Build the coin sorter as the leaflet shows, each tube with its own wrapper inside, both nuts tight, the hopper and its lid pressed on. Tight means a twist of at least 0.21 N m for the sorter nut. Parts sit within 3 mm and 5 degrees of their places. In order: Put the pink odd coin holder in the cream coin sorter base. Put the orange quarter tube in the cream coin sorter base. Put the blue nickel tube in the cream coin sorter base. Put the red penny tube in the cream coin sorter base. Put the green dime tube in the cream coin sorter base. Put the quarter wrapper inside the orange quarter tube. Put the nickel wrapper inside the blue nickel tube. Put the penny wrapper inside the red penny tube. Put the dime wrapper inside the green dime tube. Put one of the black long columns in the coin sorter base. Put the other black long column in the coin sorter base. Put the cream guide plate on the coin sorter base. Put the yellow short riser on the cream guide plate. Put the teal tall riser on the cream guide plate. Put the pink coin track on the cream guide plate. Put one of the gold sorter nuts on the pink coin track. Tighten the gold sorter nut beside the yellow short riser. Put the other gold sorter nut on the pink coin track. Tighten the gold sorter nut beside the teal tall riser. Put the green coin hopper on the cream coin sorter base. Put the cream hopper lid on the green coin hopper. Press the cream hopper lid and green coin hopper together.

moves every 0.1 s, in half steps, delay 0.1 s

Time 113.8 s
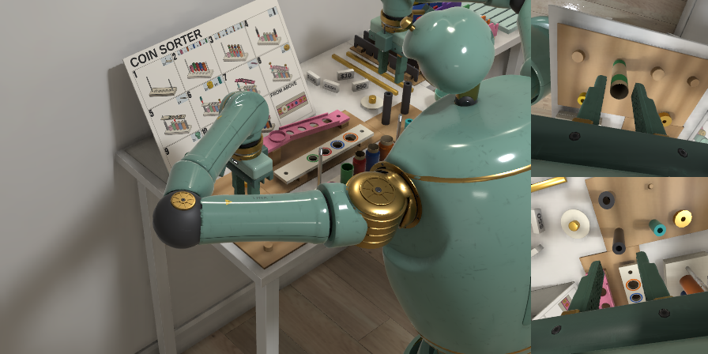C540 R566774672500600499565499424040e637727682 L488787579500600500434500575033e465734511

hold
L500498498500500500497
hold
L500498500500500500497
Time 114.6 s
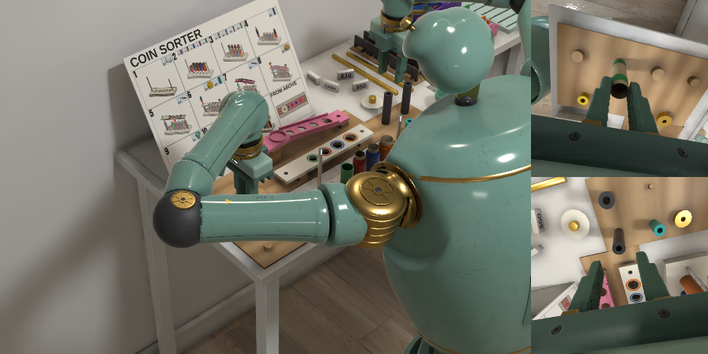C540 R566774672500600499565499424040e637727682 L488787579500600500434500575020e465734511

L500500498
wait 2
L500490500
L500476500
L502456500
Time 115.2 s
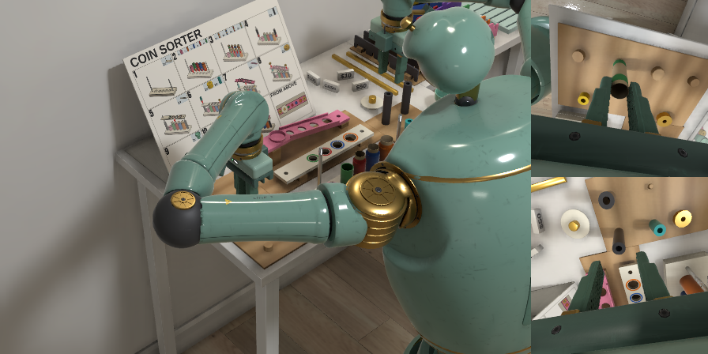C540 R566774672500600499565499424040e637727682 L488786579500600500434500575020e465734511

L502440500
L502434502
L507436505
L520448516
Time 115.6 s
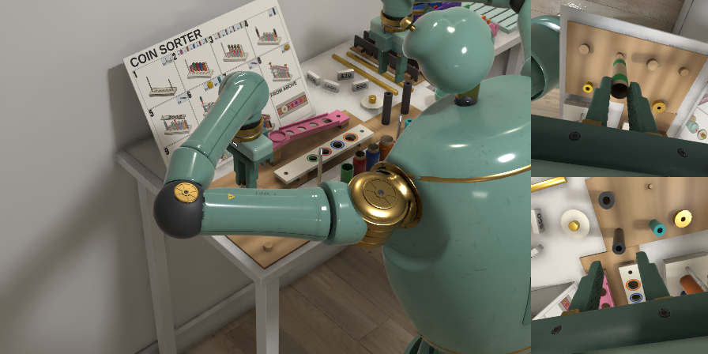C540 R566774672500600499565499424040e637727682 L488775579500600501434500576020e466728511

L535462526
L544474535
L551482543
L556486546
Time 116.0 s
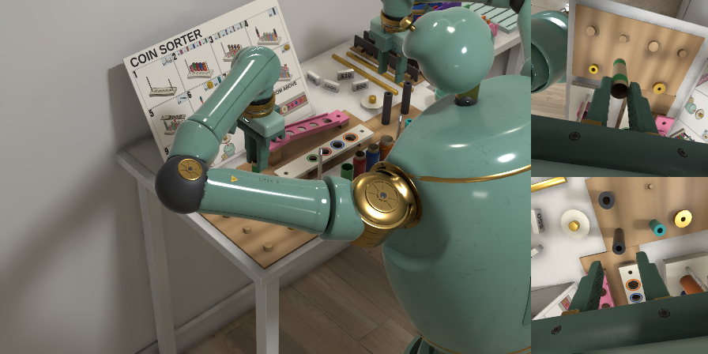C540 R566774672500600499565499424040e637727682 L495766585500600500434500576020e466721519

L556486546
L555486544
L555486544
L553486544502500502500
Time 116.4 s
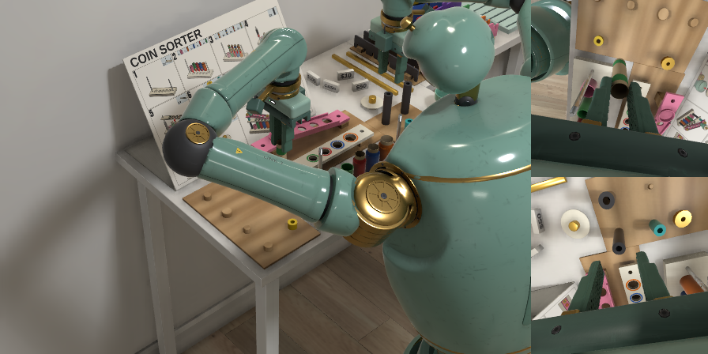C540 R566774672500600499565499424040e637727682 L505763593500600500434500575020e469714534

L555488540
L560490531
L565494523
L568500514
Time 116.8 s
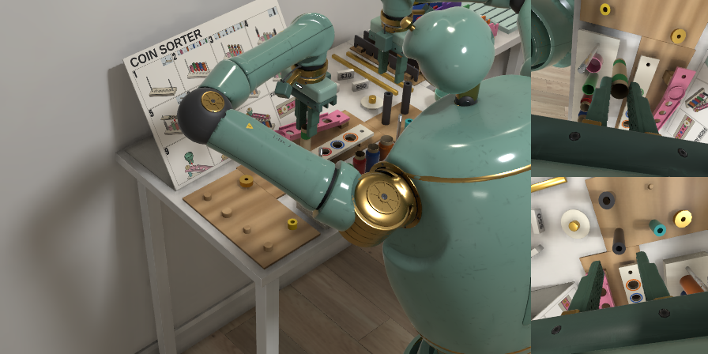C540 R566774672500600499565499424040e637727682 L519760603499600500434499575020e474709548

L571506508
L565512505
L555516504
L536516502
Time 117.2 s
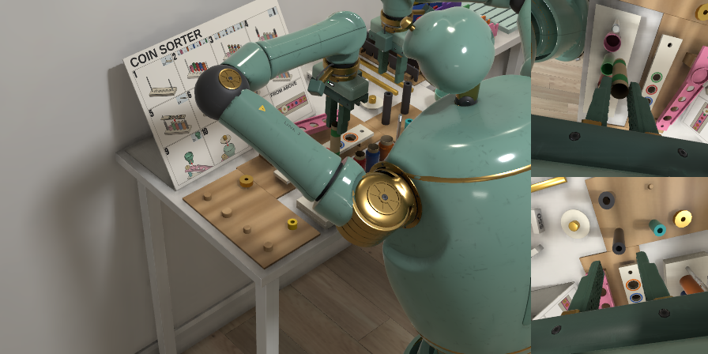C540 R566774672500600499565499424040e637727682 L534762606498600501434499575020e481705558

L520514500
L508510499
L502504498
hold
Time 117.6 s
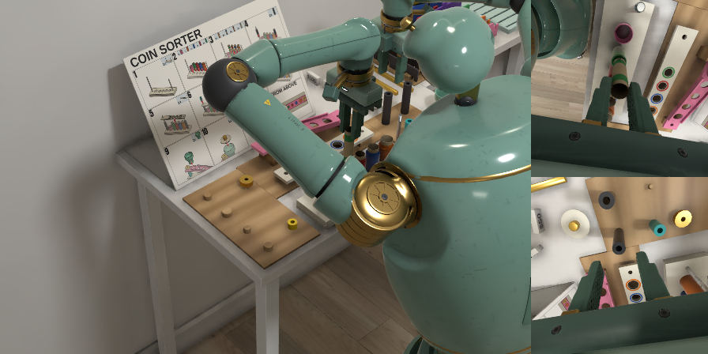C540 R566774672500600499565499424040e637727682 L539765606499600501434499575020e483705562

hold
hold
L500502498500500498500
L500504498
L500506498
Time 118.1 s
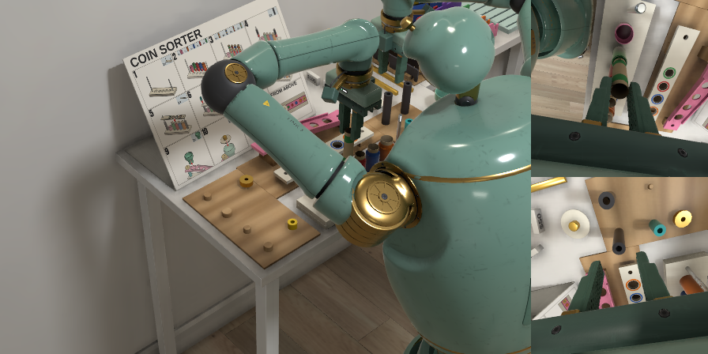C540 R566774672500600499565499424040e637727682 L539765606500600501434499575020e482706562

L502508500
L502508500
L500508498
L500508498
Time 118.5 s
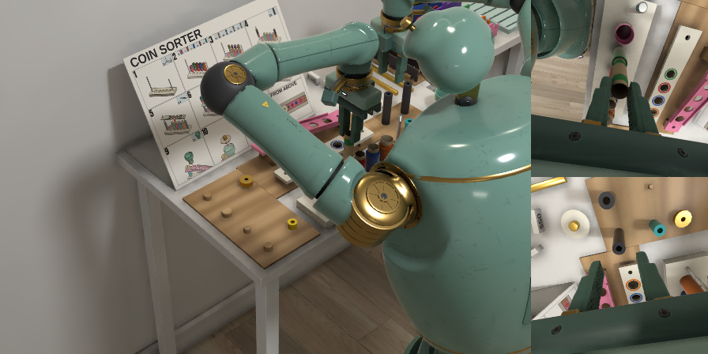C540 R566774672500600499565499424040e637727682 L539767606500600501434499575020e482707562

L500508500
L500508500
L500510500
L502510498
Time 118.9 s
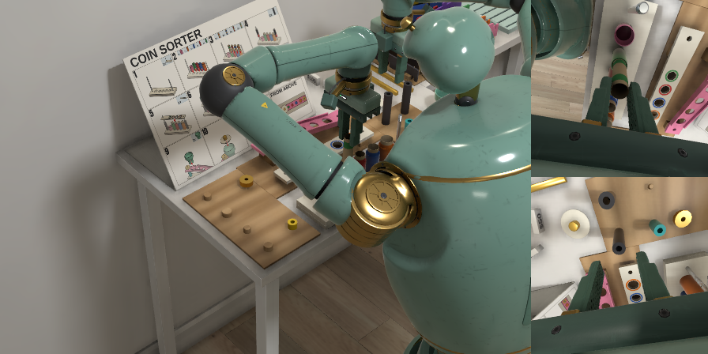C540 R566774672500600499565499424040e637727682 L539769606500600501434499575020e481708563

L502508498
L500508498
L500508498
L502508500
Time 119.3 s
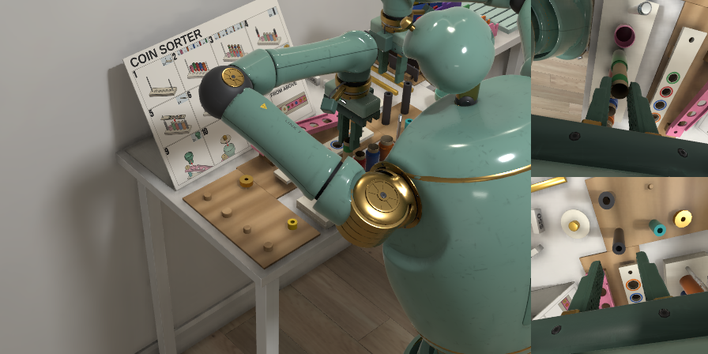C540 R566774672500600499565499424040e637727682 L539772606500600501434499575020e481710563

L502508500
L500510500
L500510498
L500508498
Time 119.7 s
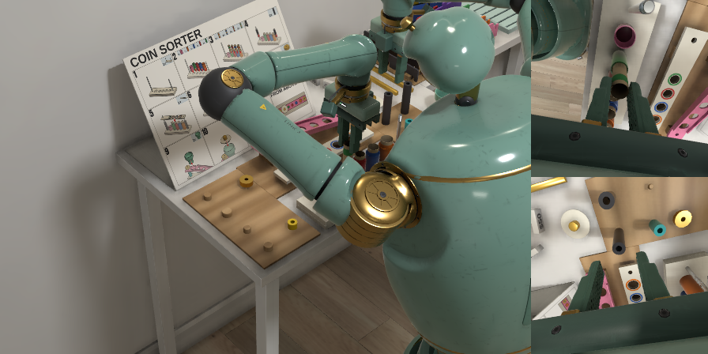C540 R566774672500600499565499424040e637727682 L539773606500600501434499575020e481711564

L502508500
L502508500e497514506
L500508500
L500510500
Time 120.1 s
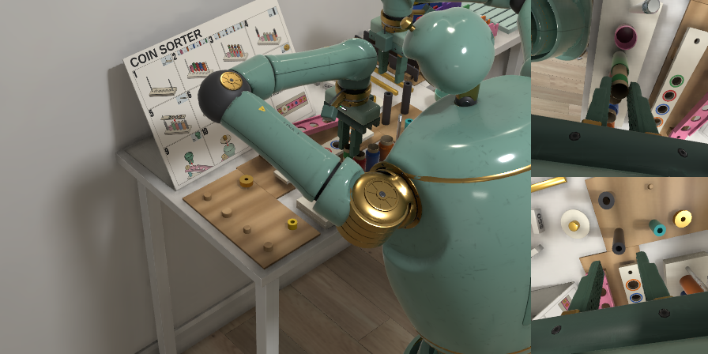C540 R566774672500600499565499424040e637727682 L539776606500600501434499575020e480713565

L502508498
L502508498
L500510498
L500510498
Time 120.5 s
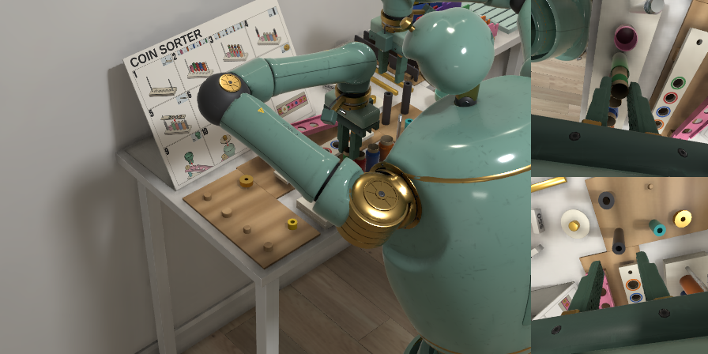C540 R566774672500600499565499424040e637727682 L539778606500600501434499575020e480715565

L500508498
L502508500
L502508500
L500508500
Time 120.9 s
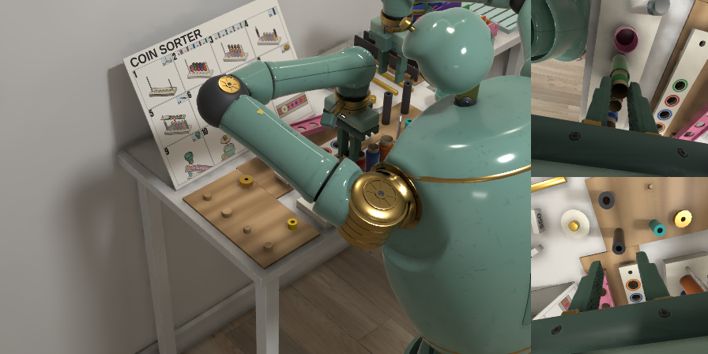C540 R566774672500600499565499424040e637727682 L539780606500600501434499575020e479716566

L500510498
L502510498
L502508498
L500508500
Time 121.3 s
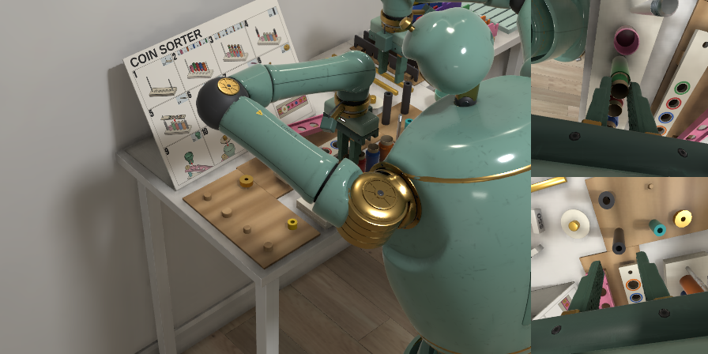C540 R566774672500600499565499424040e637727682 L539782606500600501434499575020e479718567

L500508500
L500508500
L500508498
L500506498
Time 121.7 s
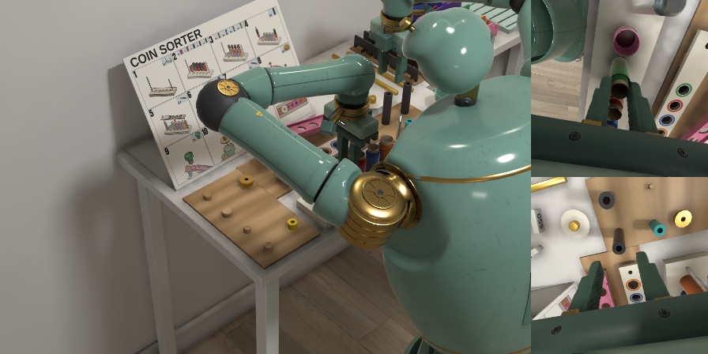C540 R566774672500600499565499424040e637727682 L539784606500600501434499575020e479719567

hold
L500498500
hold
hold
L502500498
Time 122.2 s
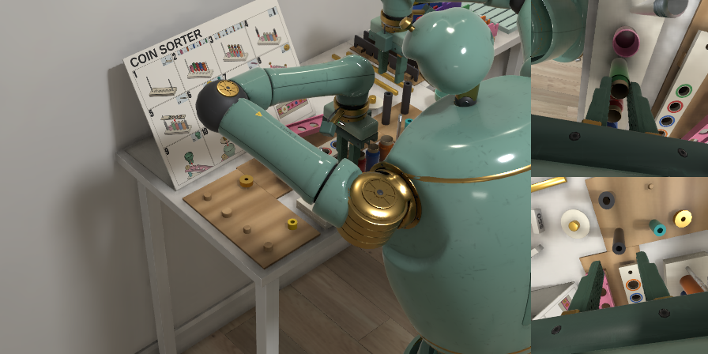C540 R566774672500600499565499424040e637727682 L539785606500600501434499575020e479719567

hold
hold
L500498500500500500514
hold
hold
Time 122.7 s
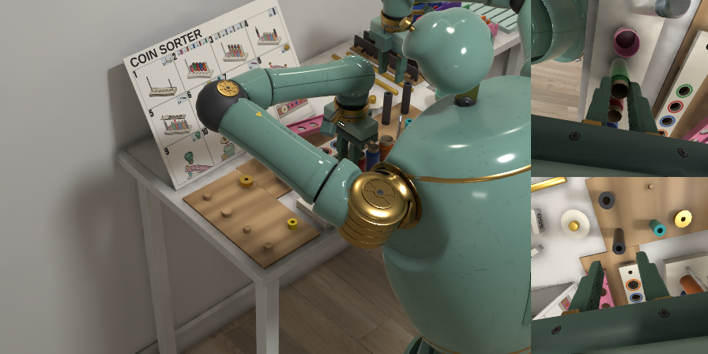C540 R566774672500600499565499424040e637727682 L539785606500600501434499575026e479719567

hold
L502496498
L502488498
L500472500
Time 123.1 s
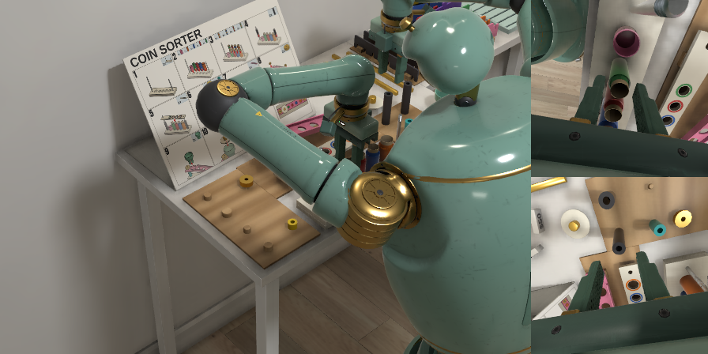C540 R566774672500600499565499424040e637727682 L539784606500600501434499575034e479719567

L500452500
L502436500
L502426500
L498426496
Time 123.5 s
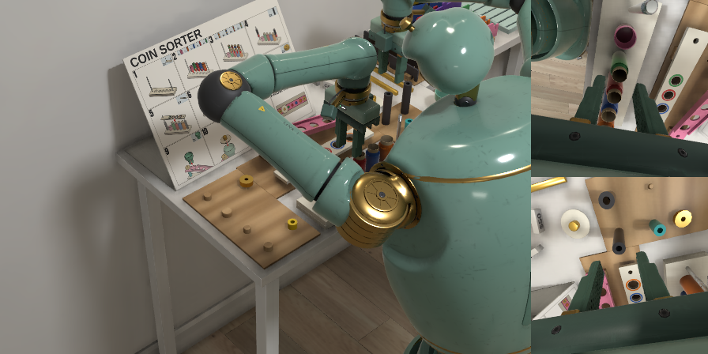C540 R566774672500600499565499424040e637727682 L539773606500600501434499575034e480713565

L491436491500500498500
L482448482502500496500
L466462470504500496500
L455474459505500493521
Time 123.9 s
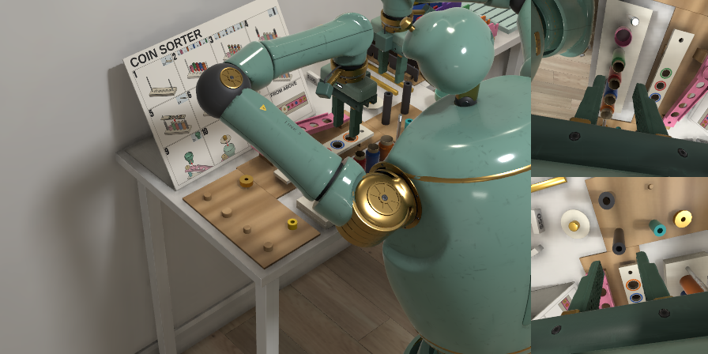C540 R566774672500600499565499424040e637727682 L536760603502600502434500575034e480705557

L449484455507500493500
L446488454507500491500
L444488452507500491500
L444490452507502491500
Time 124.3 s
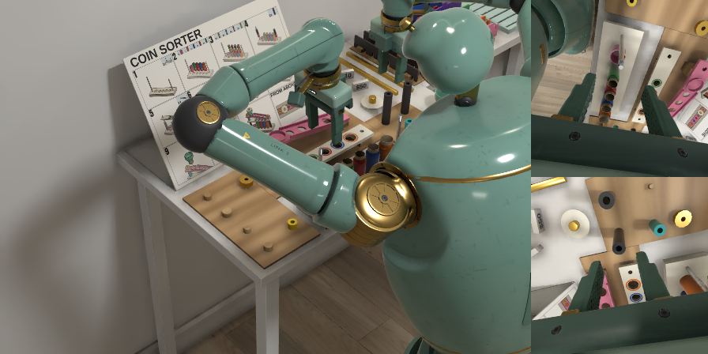C540 R566774672500600499565499424040e637727682 L525756594508599508434500575055e472709540

L444494452507502491500
L444496452509500489500
L446498452509498489500
L444500454509500489500
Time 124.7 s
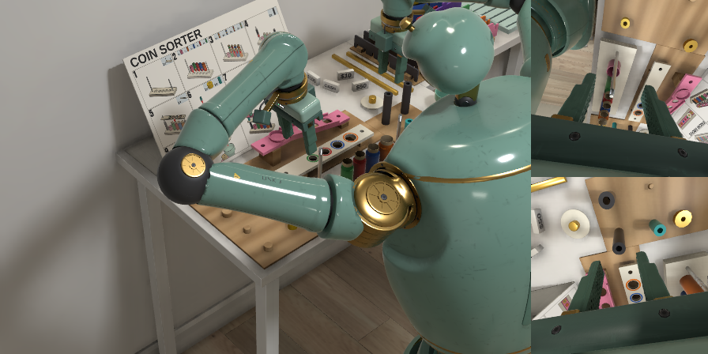C540 R566774672500600499565499424040e638727682 L513755584517598515435500576055e467718519

L447498456509500489500
L453500459509500489500
L468500469507500493500
L482500482504500496500
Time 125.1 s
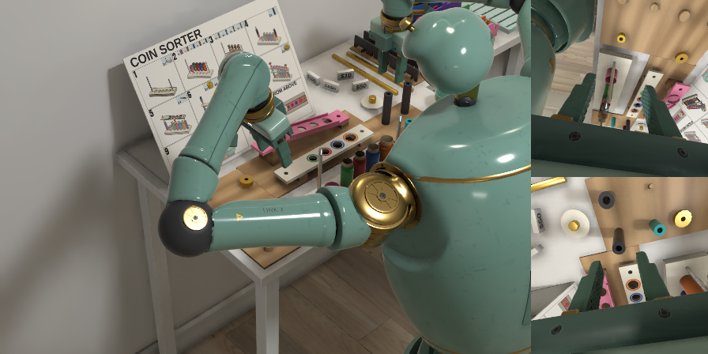C540 R566774672500600499565499424040e637727682 L502754574525594522435500576055e469728500

L493500493
hold
hold
R500504500
R500512500
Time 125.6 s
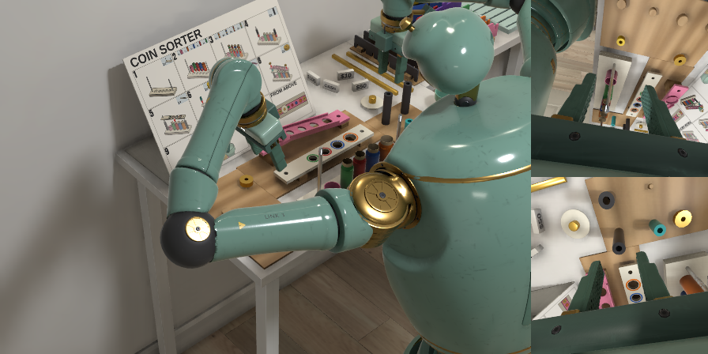C540 R566774672500600499565499424040e637727682 L500755573526594523435500576055e470730496

R502522500
R502528498
R500532498
R500534500
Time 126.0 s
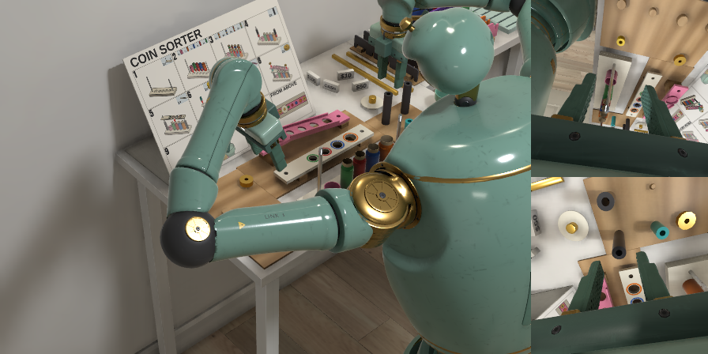C540 R566779672500600499565499424040e638730682 L500755573526594523435500576055e470730496

R500536500
R500532500502500500500
R500524498
R500514498
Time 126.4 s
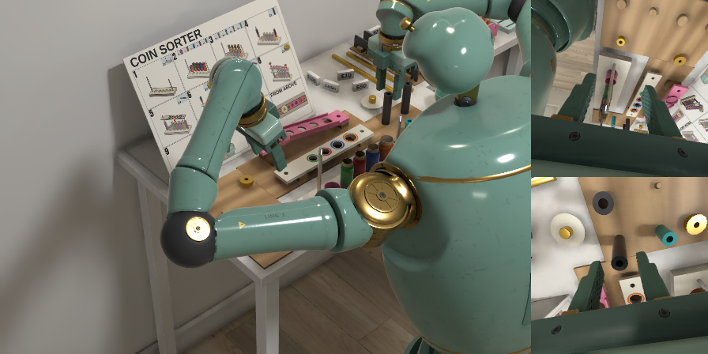C540 R566786672500600499565499424040e637734683 L500755573526594523435500576055e470730496

R502506500
hold
hold
R500498500500500500497
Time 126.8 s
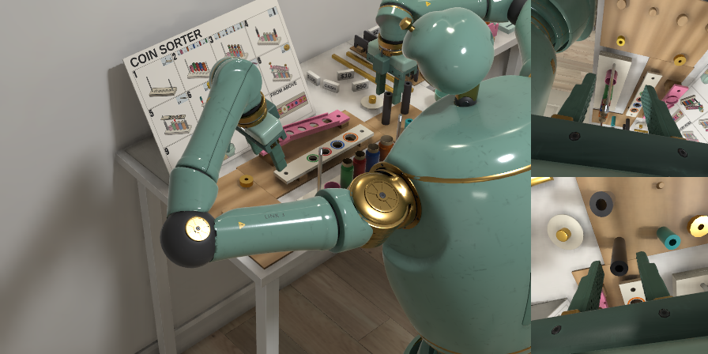C540 R566789672500600500565499424040e637735683 L500755573526594523435500576055e470730496

hold
R500500498500500500497
hold
R500498500500500500497
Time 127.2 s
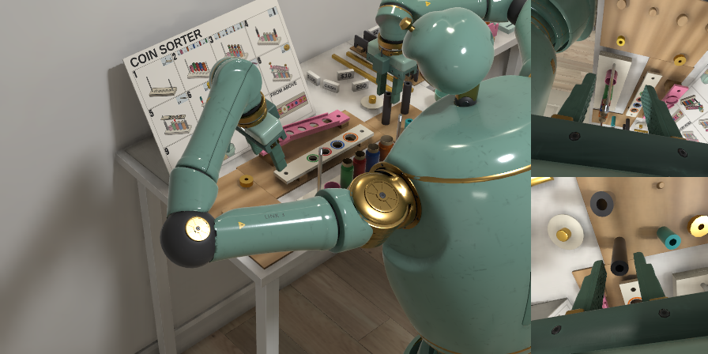C540 R566789672501600500565499424034e637735683 L500755573526594523435500576055e470730496

hold
R502498500500500500497
hold
R502500498500500500497
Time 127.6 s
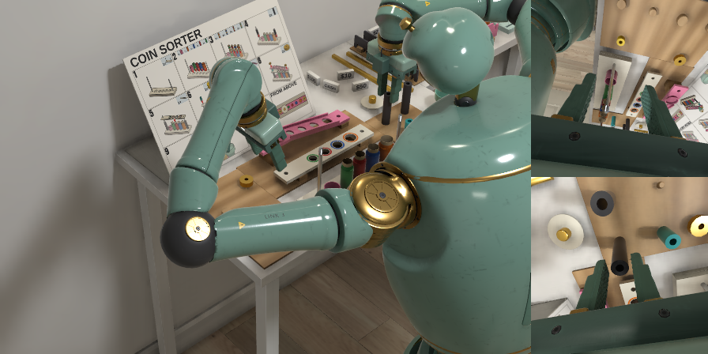C540 R566789672501600500565499424028e637735683 L500755573526594523435500576055e470730496

hold
R500498500500500502497
R500498500
R500500500500500500497
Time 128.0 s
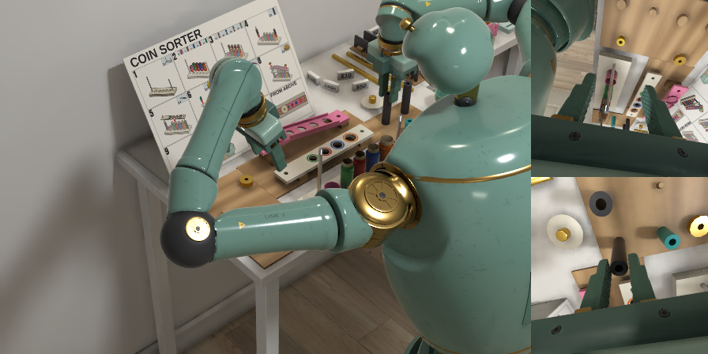C540 R566789672500600500565500424022e638735683 L500755573526594523435500576055e470730496

hold
R500500500500500500497
hold
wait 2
R502488498
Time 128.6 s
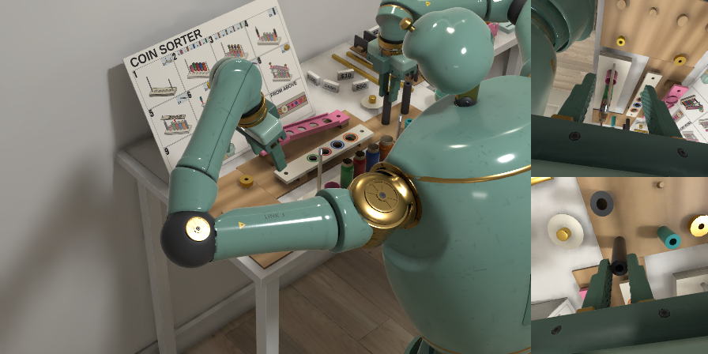C540 R566789672500600499565499424019e637735683 L500755573526594523435500576055e470730496

R502474498
R500454500
R500438498
R495432491
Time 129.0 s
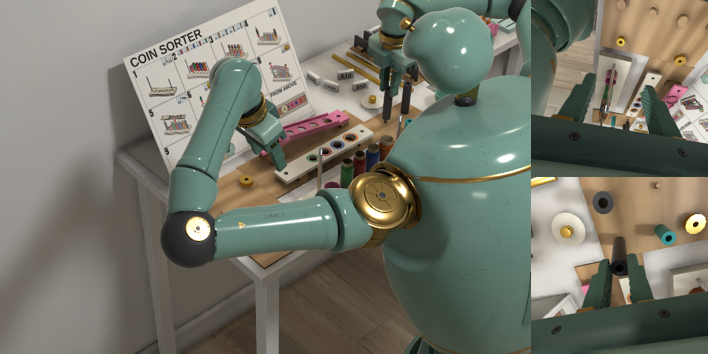C540 R566783672500600500565500424019e637732683 L500755573526594523435500576055e470730496

R490436481
R480448466
R471458453
R464464446
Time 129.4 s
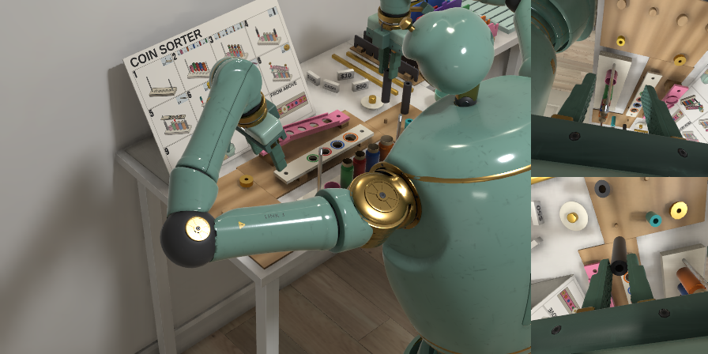C540 R563770668500600500565500424019e634725681 L500755573526594522435500576055e470730496

R463464442
R463466440
R463464440
R463464440
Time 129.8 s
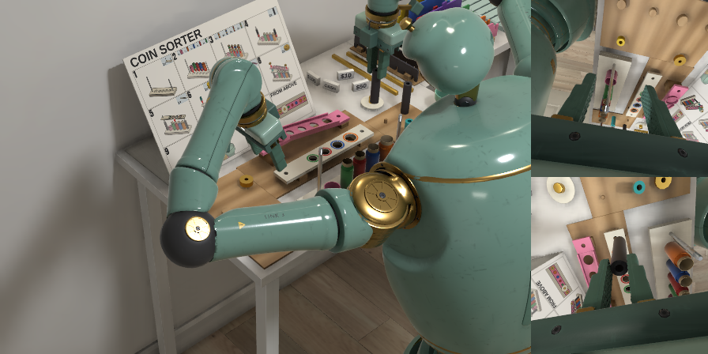C540 R556763657500600500565500424019e622720679 L500755573526594522435500576055e470730497

R463466440500498500500
R463468442
R463466442
R465466440
